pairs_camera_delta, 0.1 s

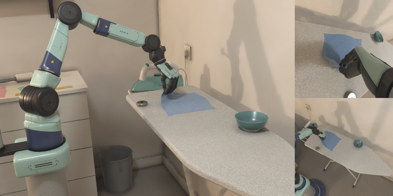R 100 -34 1637, -12 92 37, 91 25 -33, 0, tips 16 32 123, 21 46 124, 4 47 125, -12 47 122, -28 48 109. Camera 1418, -5 -95 -32

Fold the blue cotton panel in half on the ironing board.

position x=+34 y=-8 z=-15 rotation rx=+4.3 ry=-7.0 rz=+8.3 thumb thumb_x=+1 thumb_y=+11 thumb_z=-3 index index_x=-1 index_y=-7 index_z=-3 middle middle_x=+0 middle_y=-4 middle_z=-2 little little_x=+0 little_y=+0 little_z=+0
